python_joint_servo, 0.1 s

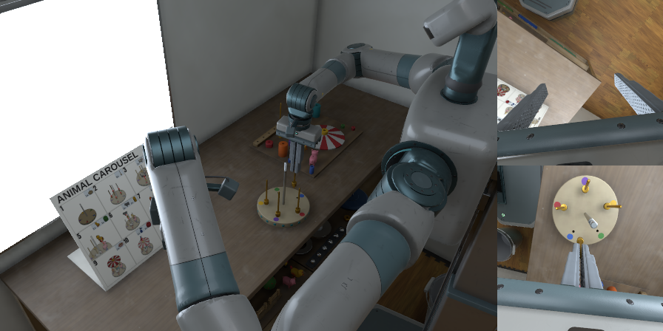R joints 68 40 -83 129 -108 95 -1, 452 -153 897, 1 -1 -100, 100 -3 1, 4. L joints 106 86 -79 125 107 -111 75, 384 482 1154, 0 0 -100, -55 83 0, 128. Torso joints 747. Base. Camera 19 877 1818, 39 -67 -63, -86 -50 -1
right.servo_j([1.195, 0.690, -1.441, 2.243, -1.883, 1.664, -0.024])
right.gripper.move(0.004)
left.servo_j([1.847, 1.502, -1.380, 2.178, 1.862, -1.934, 1.316])
left.gripper.move(0.128)
torso.move(0.747)
base.move(0.000, 0.000, 0.000)

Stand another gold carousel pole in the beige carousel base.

right.servo_j([1.161, 0.667, -1.460, 2.267, -1.917, 1.663, 0.035])
right.gripper.move(0.000)
left.servo_j([1.847, 1.501, -1.379, 2.178, 1.863, -1.935, 1.317])
